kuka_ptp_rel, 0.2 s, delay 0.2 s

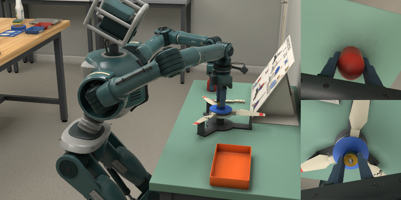R joints 122 10 -109 82 -57 84 40, 460 -6 102, 0 0 -100, 41 -91 0, 28. L joints 130 79 -124 113 -81 92 -148, 381 389 20, 1 0 -100, -1 100 0, 49. Torso joints 258. Base. Camera 613 -1713 791, -23 90 -37, 97 24 -1

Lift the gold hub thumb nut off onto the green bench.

R: PTP_REL {A1 -2.46, A2 0.37, A3 3.37, A4 -0.32, A5 -2.85, A6 2.28, A7 -24.61}
R: GRIP(0.4)
L: GRIP(39.7)
